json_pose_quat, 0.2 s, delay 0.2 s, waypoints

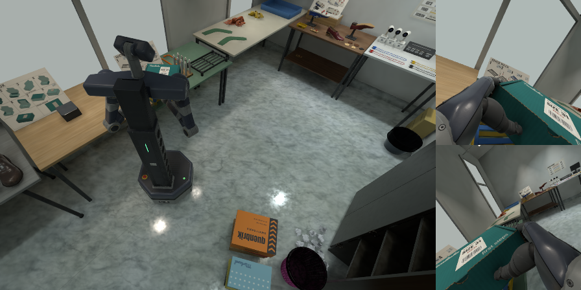R 454 -83 942, 86 42 -30, 49 -83 25, 96, tips 14 -3 125, 17 116 119, 3 109 125, -13 101 121, -28 99 105. L 453 96 941, 86 -40 -31, -48 -84 -24, 96, tips 14 3 125, 17 -115 119, 2 -111 124, -13 -104 121, -28 -98 106. Base. Camera -941 -416 1976, 59 -4 -80, 1 -100 5
{"right": {"position": [0.454, -0.083, 0.942], "rotation": [0.057, -0.757, -0.282, -0.587], "gripper": 0.096, "thumb": [0.014, -0.003, 0.125], "index": [0.017, 0.116, 0.119], "middle": [0.003, 0.109, 0.125], "ring": [-0.013, 0.101, 0.121], "little": [-0.028, 0.099, 0.105]}, "left": {"position": [0.453, 0.096, 0.941], "rotation": [0.053, 0.760, -0.276, 0.586], "gripper": 0.096, "thumb": [0.014, 0.003, 0.125], "index": [0.017, -0.115, 0.119], "middle": [0.002, -0.111, 0.124], "ring": [-0.013, -0.104, 0.121], "little": [-0.028, -0.098, 0.106]}, "base": [0.000, 0.000, 0.000]}

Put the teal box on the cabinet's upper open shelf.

{"right": {"position": [0.453, -0.066, 0.943], "rotation": [0.053, -0.752, -0.298, -0.586], "gripper": 0.086, "thumb": [0.015, 0.003, 0.126], "index": [0.021, 0.103, 0.125], "middle": [0.004, 0.104, 0.126], "ring": [-0.012, 0.101, 0.122], "little": [-0.028, 0.101, 0.104]}, "left": {"position": [0.452, 0.079, 0.941], "rotation": [0.051, 0.756, -0.294, 0.583], "gripper": 0.087, "thumb": [0.015, -0.003, 0.126], "index": [0.020, -0.097, 0.126], "middle": [0.004, -0.104, 0.125], "ring": [-0.012, -0.102, 0.122], "little": [-0.028, -0.099, 0.106]}, "base": [0.004, -0.016, -0.394]}
